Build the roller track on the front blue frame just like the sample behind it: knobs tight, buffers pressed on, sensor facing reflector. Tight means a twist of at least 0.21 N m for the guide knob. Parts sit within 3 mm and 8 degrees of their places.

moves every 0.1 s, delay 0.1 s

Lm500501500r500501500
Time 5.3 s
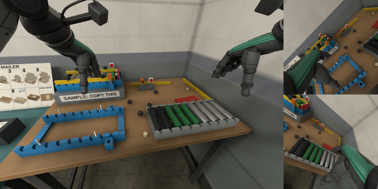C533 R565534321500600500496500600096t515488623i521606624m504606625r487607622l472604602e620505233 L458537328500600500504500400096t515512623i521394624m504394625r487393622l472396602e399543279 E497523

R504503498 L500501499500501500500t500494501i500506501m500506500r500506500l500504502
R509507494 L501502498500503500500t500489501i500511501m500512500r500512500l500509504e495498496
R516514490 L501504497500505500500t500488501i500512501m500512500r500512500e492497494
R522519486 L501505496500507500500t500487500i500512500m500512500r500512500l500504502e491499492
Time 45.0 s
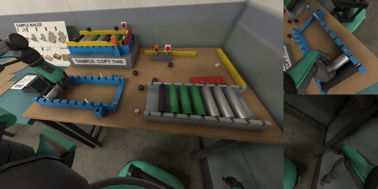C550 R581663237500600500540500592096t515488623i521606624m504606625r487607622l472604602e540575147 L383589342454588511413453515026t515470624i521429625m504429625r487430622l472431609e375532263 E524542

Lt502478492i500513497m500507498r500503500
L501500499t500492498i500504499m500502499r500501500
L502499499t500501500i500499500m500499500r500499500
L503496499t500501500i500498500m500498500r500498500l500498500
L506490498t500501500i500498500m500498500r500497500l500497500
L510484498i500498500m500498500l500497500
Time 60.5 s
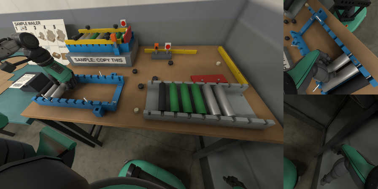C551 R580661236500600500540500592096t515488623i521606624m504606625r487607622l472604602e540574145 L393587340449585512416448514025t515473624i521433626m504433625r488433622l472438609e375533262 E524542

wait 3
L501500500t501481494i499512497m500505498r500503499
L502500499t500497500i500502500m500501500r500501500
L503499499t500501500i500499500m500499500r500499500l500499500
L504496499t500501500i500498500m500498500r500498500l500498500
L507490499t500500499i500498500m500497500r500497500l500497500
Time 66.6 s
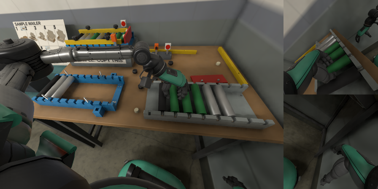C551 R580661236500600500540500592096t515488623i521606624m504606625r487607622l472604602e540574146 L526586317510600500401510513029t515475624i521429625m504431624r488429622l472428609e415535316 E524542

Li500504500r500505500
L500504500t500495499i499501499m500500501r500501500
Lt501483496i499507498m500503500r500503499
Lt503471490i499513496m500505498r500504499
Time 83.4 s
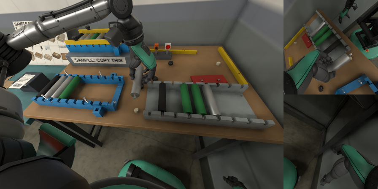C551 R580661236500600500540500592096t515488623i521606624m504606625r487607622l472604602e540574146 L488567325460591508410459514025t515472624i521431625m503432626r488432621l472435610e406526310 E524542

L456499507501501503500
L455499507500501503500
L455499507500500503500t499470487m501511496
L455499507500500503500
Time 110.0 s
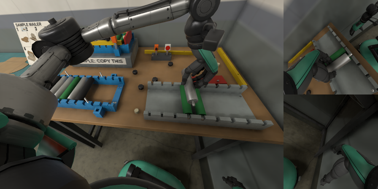C551 R580662236500600500540500592096t515488623i521606624m504606625r487607622l472604602e540575146 L534568317467594506407467513025t516472624i521432626m504432626r487432621l472437609e448528323 E524542

L456498509500500503500e463501496
L455499508500501503500e462501494
L455500508501501504500e463501491
L456500508501500504500e464501489
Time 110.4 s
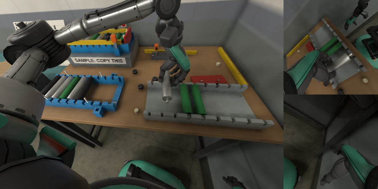C551 R580661236500600500540500592096t515488623i521606624m504606625r487607622l472604602e540574146 L515567321463593507408463513025t516472624i521432626m504432626r488432621l472437609e430528321 E524542

L456498507500500503500t500470488e465500487
L456501507500501504500e465502486
L456500509501501504500e466501483
L456500509500500503500e467501481
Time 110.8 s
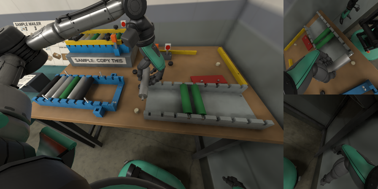C551 R580661236500600500540500592096t515488623i521606624m504606625r487607622l472604602e540574146 L495568324459591508410458513025t515472624i521432626m504432626r488432621l472437609e415529315 E524542

L456500508500500503500e469500479
L456501508500501504500
L457498508501501504500
L457500507501500504500
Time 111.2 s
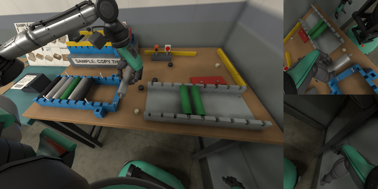C550 R581663236500600500540500592096t515488623i521606624m504606625r487607622l472604602e540575146 L476569329455589509412454514025t515472624i521432626m504432626r488432621l472437609e401531307 E524542

L456499507501500503500
L456498507500501503500
L457498507500501503500
L457498507501500504500
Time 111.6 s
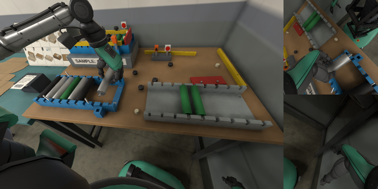C550 R581662236500600500540500592096t515488623i521606624m504606625r487607622l472604602e540575146 L457569332452587510414450514025t515472624i521432626m504432626r488432621l472437609e390531295 E524542

L456500508501500504500
L459504507500500503500
L464508506500500503500e489504480
L476514504
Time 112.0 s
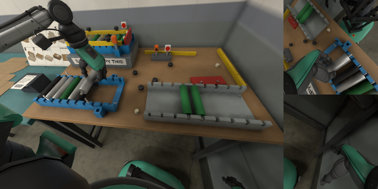C550 R581662236500600500540500592096t515488623i521606624m504606625r487607622l472604602e540575146 L438570335448585511417447514025t515472624i521432626m504432626r488432621l472437609e382530284 E524542

L489520502
L497518501
L499515500
L500509499
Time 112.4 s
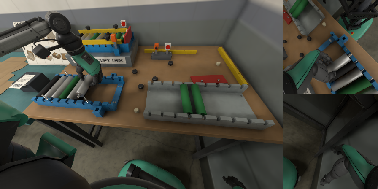C551 R580661236500600500540500592096t515488623i521606624m504606625r487607622l472604602e540574146 L433577335447584511417445514025t515472624i521432626m504432626r488432621l472437609e380530279 E524542

hold
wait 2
L501500500
L501502501
L502504501
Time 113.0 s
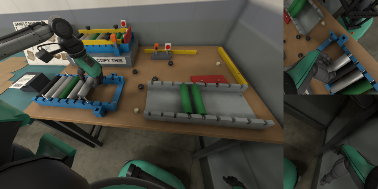C551 R580661236500600500540500592096t515488623i521606624m504606625r487607622l472604602e540574146 L433578335447584511417445514025t515472624i521432626m504432626r488432621l472437609e380530279 E524542

L502504501
L502504500
L501504499
L500504499499501500500
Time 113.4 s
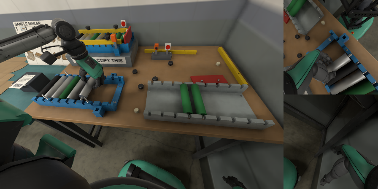C551 R580661236500600500540500592096t515488623i521606624m504606625r487607622l472604602e540574146 L433581336446584511417445514025t515472624i521432626m504432626r488432621l472437609e380531280 E524542

L499505500
L500505500500500500500
L500505500
L500504499
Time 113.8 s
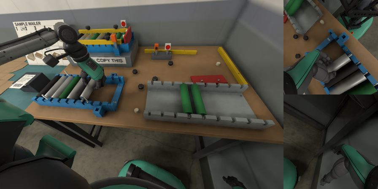C551 R580661236500600500540500592096t515488623i521606624m504606625r487607622l472604602e540574146 L433583336447584511417445515025t515472624i521432626m504432626r488432621l472437609e380531280 E524542

L500504499
L500504500
L500504500
L501504500
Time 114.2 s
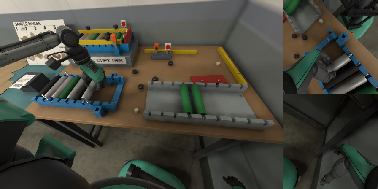C551 R580661236500600500540500592096t515488623i521606624m504606625r487607622l472604602e540574146 L433585336446584511417445514025t515472624i521432626m504432626r488432621l472437609e380531280 E524542

L501504500
L500504500
L500504500
L500503500
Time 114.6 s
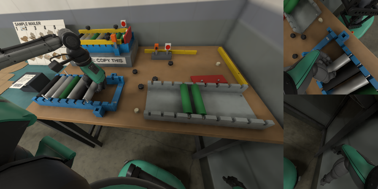C551 R580661236500600500540500592096t515488623i521606624m504606625r487607622l472604602e540574146 L433587336447584511417445514025t515472624i521432626m504432626r488432621l472437609e380531280 E524542

hold
hold
L501501499t500484496i500510498m500505498r500501500
L503501499t500499500i500500501m500500501r500499500
L503500499t500501500i500499500m500499500l500499500
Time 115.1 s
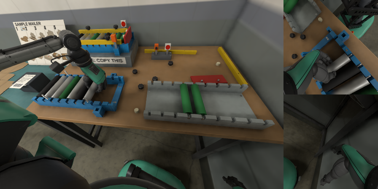C551 R580661236500600500540500592096t515488623i521606624m504606625r487607622l472604602e540574146 L433588336446584511417445514026t515473624i521432626m504432626r488432621l472437609e380531280 E524542

L504497499i500498500m500498500r500498500l500498500
L507491499t500500499i500497499m500497499r500497500l500497500
L511485498t500500499i500496500m500496500r500497500l500496500
L518477497t500502499r500497500l500496500
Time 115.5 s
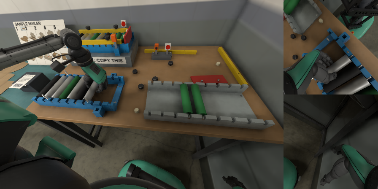C551 R580661236500600500540500592096t515488623i521606624m504606625r487607622l472604602e540574146 L435586335446584511417445514031t515476624i521431626m504430626r488430621l472435609e381531281 E524542

L525472496t500503500m500499500r500499500l500493500
L531473496t500502501l500494500
L535478495t500500501i500501500e516497526
L541486493499499498500r500500501e518496527
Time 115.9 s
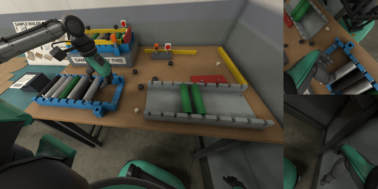C551 R580661236500600500540500592096t515488623i521606624m504606625r487607622l472604602e540574146 L445576334447584511417446514036t515479624i521428626m504428626r488428621l472428609e384531288 E524542

L546492491499499497500e520497527
L547497491499499497500
L547497491500499496500
L546499491499500496500
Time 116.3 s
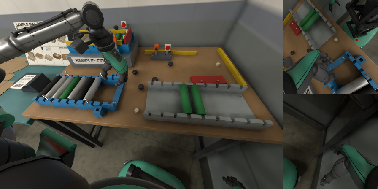C551 R580662236500600500540500592096t515488623i521606624m504606625r487607622l472604602e540575146 L465572331449586510416448514035t515478625i521429626m504428626r488428622l472427609e394531300 E524542

L546499490499500496500
L547499491499499496500e531498523
L547498492500499496500e533496521
L546498491500500496500e534498519
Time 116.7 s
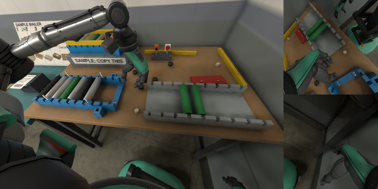C551 R580662236500600500540500592096t515488623i521606624m504606625r487607622l472604602e540575146 L485572326454588508413453514035t515478625i521429626m504428626r488428622l472427609e407531311 E524542

L546499490500500496500e534499517
L545500491499499496500e535500515
L545498491499499496500e536499512
L545497491500499496500e537499510
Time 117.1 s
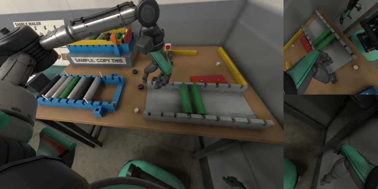C551 R580661236500600500540500592096t515488623i521606624m504606625r487607622l472604602e540574146 L506571322458591507410458513035t515478625i521429626m504428626r488428622l472427609e423530319 E524542

L546496492500500496500e538498508
L546498492499500496500e538499506
L545498492500499496500
L545499492500499496500
